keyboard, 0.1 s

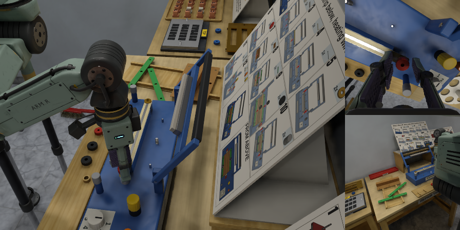R -125 551 494, 0 100 -1, 31 -1 -95, 36. Base. Camera 660, -2 64 77, 100 4 0

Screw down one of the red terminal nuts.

> q2
